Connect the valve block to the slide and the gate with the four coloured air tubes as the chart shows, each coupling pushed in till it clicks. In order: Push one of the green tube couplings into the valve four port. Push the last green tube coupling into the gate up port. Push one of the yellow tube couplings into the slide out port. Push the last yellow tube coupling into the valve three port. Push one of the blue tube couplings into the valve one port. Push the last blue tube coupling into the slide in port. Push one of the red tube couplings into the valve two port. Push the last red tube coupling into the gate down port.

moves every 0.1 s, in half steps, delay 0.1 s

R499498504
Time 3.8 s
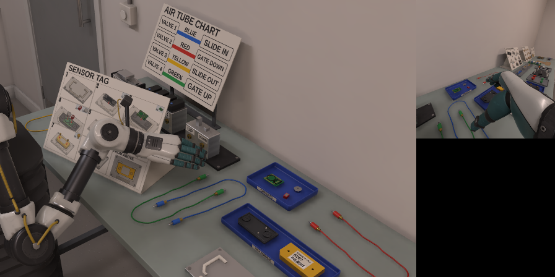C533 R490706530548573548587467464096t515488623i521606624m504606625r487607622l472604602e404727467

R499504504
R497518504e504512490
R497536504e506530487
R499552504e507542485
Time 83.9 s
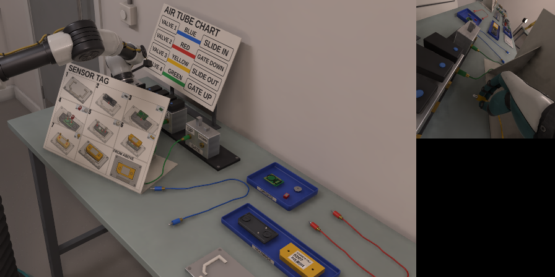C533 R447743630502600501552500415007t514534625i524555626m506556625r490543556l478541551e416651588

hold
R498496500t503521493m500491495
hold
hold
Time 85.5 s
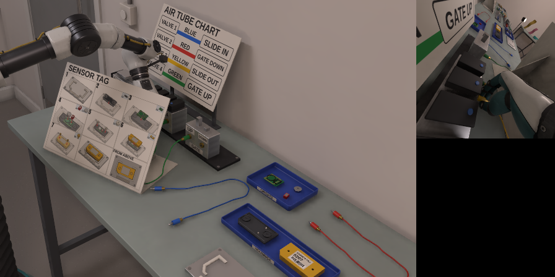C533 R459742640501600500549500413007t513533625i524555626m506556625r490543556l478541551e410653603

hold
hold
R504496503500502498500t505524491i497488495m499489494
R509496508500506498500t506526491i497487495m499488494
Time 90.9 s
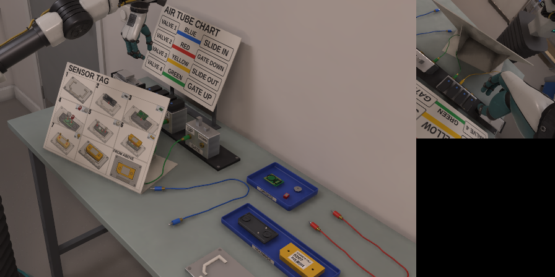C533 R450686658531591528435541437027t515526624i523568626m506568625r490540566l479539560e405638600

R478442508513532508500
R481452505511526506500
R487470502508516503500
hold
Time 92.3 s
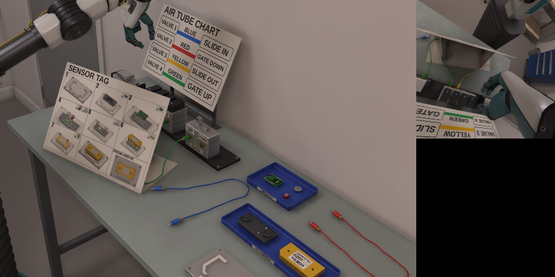C533 R455675644534590526417542463027t515526624i523568626m506568625r490540566l479539560e408636587

B471490430
B470490426
B470490427
B471490430
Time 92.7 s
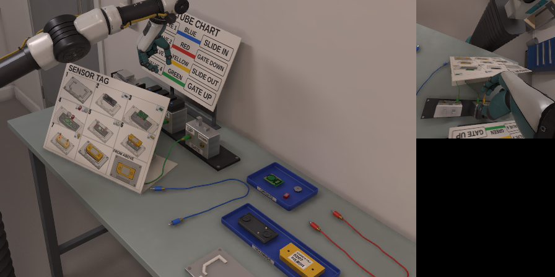C533 R471675596538590519411542481027t515526624i523568626m506568625r490540566l479539560e414636551

B474491438
B479493449
B484495461
B490497475
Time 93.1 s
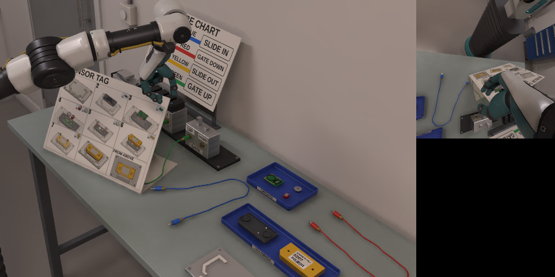C533 R477674547541590511409542499027t515526624i523568626m506568625r490540566l479539560e411636513

hold
hold
hold
hold
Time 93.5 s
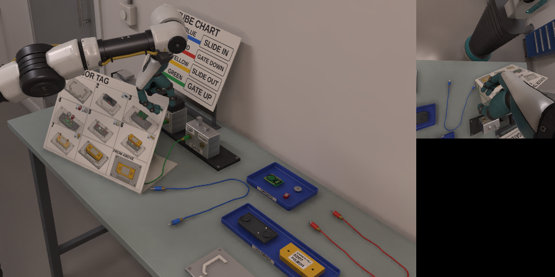C533 R477674541542590509409542501027t515526624i523568626m506568625r490540566l479539560e411636510

hold
hold
hold
hold
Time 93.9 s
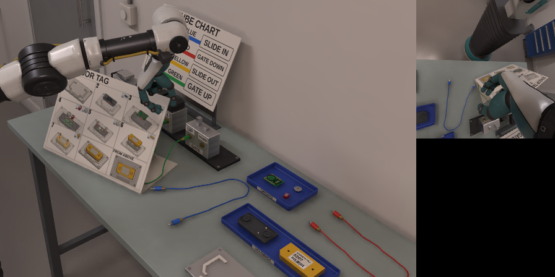C533 R477675541542590509409542501027t515526624i523568626m506568625r490540566l479539560e411636510

hold
hold
R496500499500502500500
R502518500502512498500
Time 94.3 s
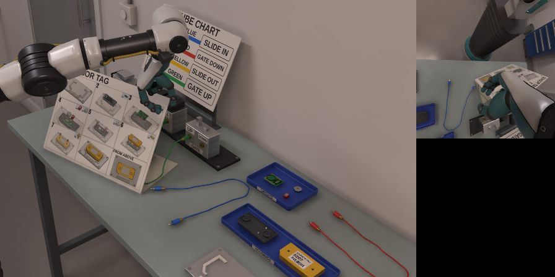C533 R477675542542590509409542501027t515526624i523568626m506568625r490540566l479539560e411637510

R508538501505524497500
R511552504505532497500
R513556506506536499500
R511556508508536499500
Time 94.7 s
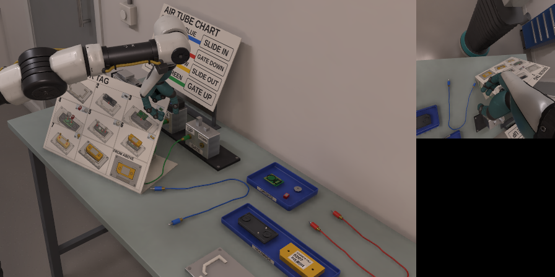C533 R480683542544590504411543518027t515526624i523568626m506568625r490540566l479539560e412639507

R507554509508536499500
R505552509508538501500
R505548509508536501500
R503550509510536502500
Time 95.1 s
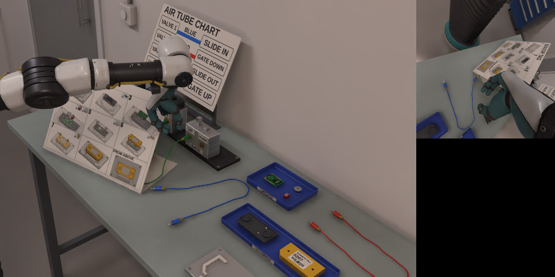C533 R482695544543590496419540544027t515526624i523568626m506568625r490540566l479539560e414643504

R498548510510536504500
R496546510510536504500
R496544511510536504500
R494542511511536506500
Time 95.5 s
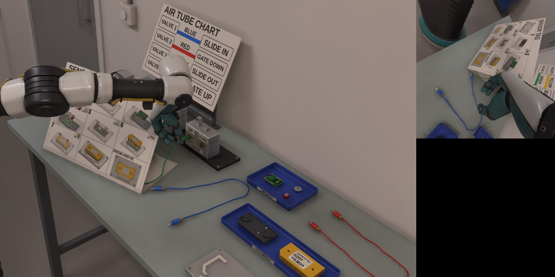C533 R483706546539592491433535565027t515526624i523568626m506568625r490540566l479539560e414646500

R492542511511536508500
R492540511511534508500
R492538513511534506500
R490536512511534508500
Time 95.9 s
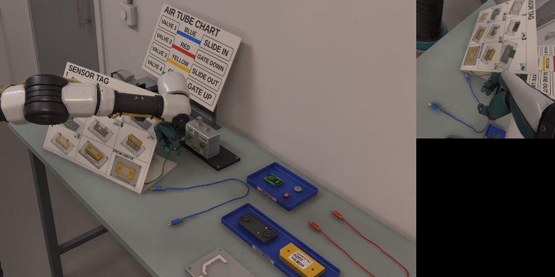C533 R482716548531594489450526583027t515526624i523568626m506568625r490540566l479539560e415650497

R490536510511534508500
R488536512510536510500
R488534512510536510500
R488530512510534510500
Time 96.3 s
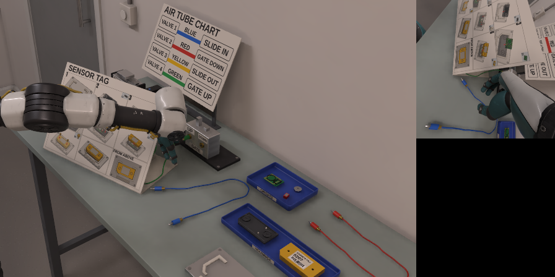C533 R480723551523597489468518593027t515526624i523568626m506568625r490540566l479539560e415652495

R488530512510534510500
R488530512510534512500
R486528512512534512500
R486526512512534512500
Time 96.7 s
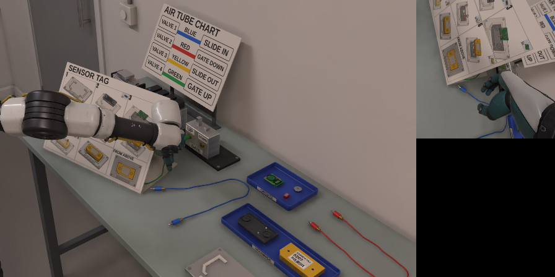C533 R478731554511599491494509599027t515526624i523568626m506568625r490540566l479539560e416656491

R486524512512534512500
R484528509510532512500
R483536507510530512500
R482544499507520507500
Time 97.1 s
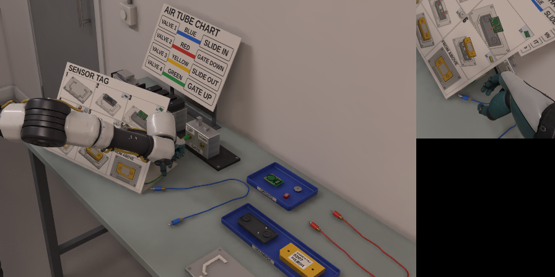C533 R476737556502600497514503599027t515526624i523568626m506568625r490540566l479539560e415659489

R481550493504512503500
R485534491502504500500
hold
hold
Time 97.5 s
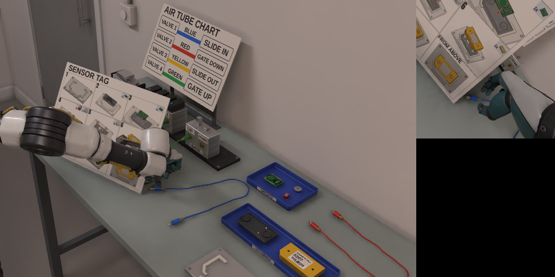C533 R473746556497600501525500597027t515526624i523568626m506568625r490540566l479539560e416662487

hold
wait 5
R494494499
hold
hold
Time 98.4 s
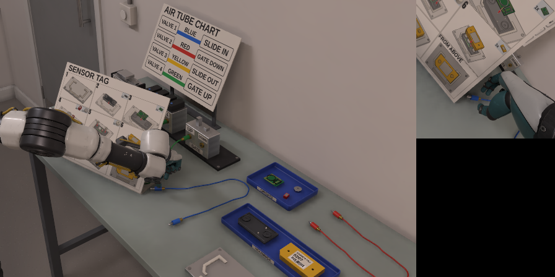C533 R473746556497600501524500597027t515526624i523568626m506568625r490540566l479539560e415663486

hold
R491514505500502500500
R488530512500504500500
R488532510500504500500
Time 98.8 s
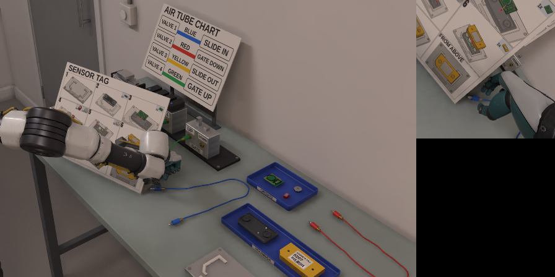C533 R472750557497600501525500597027t515526624i523568626m506568625r490540566l479539560e416663488

R493522507
R496518501500502500500
R496514499
R496506497
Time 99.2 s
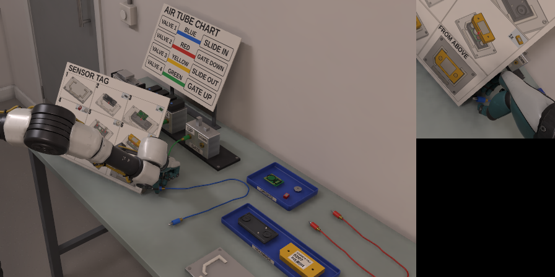C533 R471754558497600501527500596027t515526624i523568626m506568625r490540566l479539560e417663491

hold
hold
Rt500505500i500494499m500496500
Ri500494500
hold
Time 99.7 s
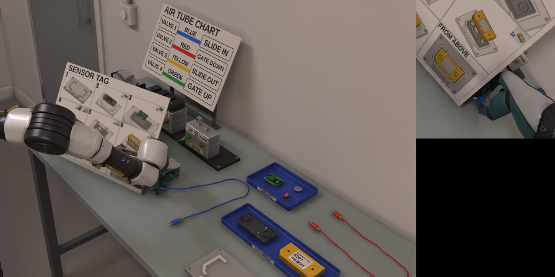C533 R471755558497600501527500596024t515526624i524565625m506566625r490540566l479539560e417663491

R496500499t500505500i500496500m500496500
Rt500505500i500495500m500496501
Rt500506500i500495500
Rt500507499i500495500m500495500
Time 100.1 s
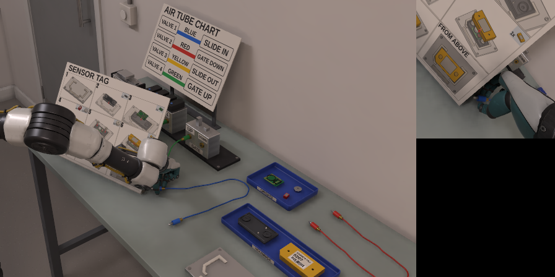C533 R471755558497600501527500596018t515528625i524560625m506562625r490540566l479539560e417663491

Rt500508499i500494500m500495500
Rt500508499i500494500m500495500
Rt500504499i500499499m500499499
R496494499500506500500t501511497i499497498m500497498r500500499l500500499
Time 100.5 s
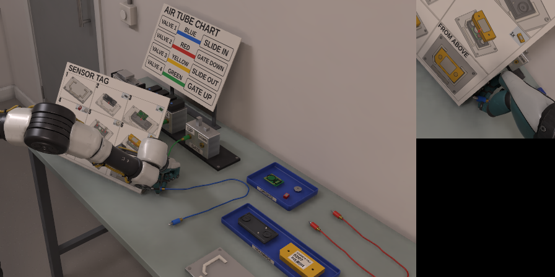C533 R471755558497600501527500596010t515531625i524555626m506558626r490540566l479539560e417663492

R498482502500518500500t501518494i498494497m500494497r500500497l501500497
R499468504500530498500t502521493i498491496m499491496
R499458504500536500500t502519493i498490496r500500497l501501497
R499456504500538500500i498489496m499490496r500500497l501500497
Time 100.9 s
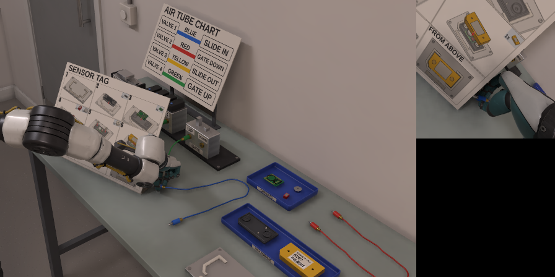C533 R472752558497600501538500593008t515534624i524556626m506558625r490540564l479539557e416663488

R502458502500536500500
R503464505i497489496r500500497l500500498
R503476507500496500500
R503486507500476500500r500501497l500501498
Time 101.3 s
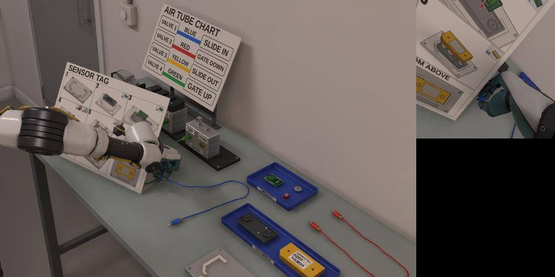C533 R473744560498600502557500582008t515534624i524556626m506557625r491540560l479539554e415660486

R503492507500466500500
R505490509500462500500
R503490509500462500500t501519494r499501498l500501499
R503490509500460500500
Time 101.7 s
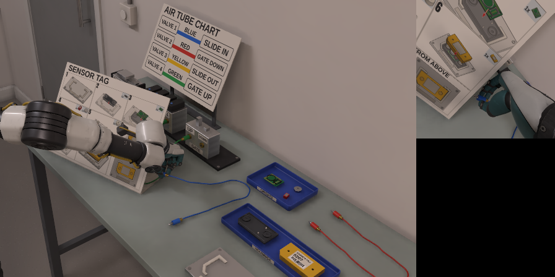C533 R475743561497600501539500592008t516534624i523556626m506557625r491541558l479540553e416659490

R503492507500460498500
R503492507502464498500r500501499l500501499
R503492507502468500500
R501492504500476500500
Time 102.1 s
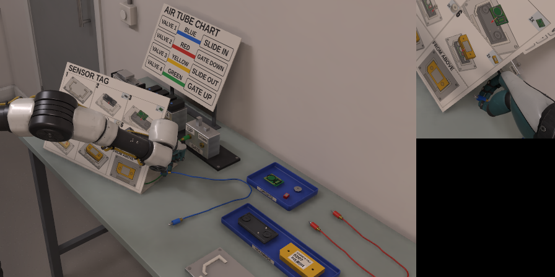C533 R476743563497600500513500599008t515534625i523556626m506557625r490542556l478541552e418659499

R498494502
hold
hold
hold
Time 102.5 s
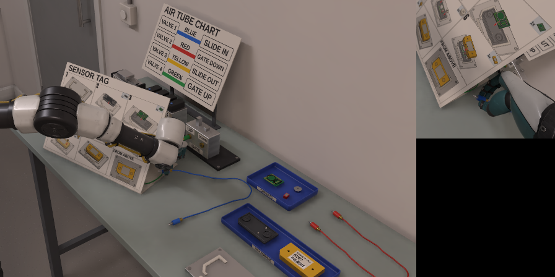C533 R476742564497600500502500600008t515534625i523556626m506557625r490542556l478542551e418659503

hold
R494496501
R491496503 B501498499
R487496502 B503497499
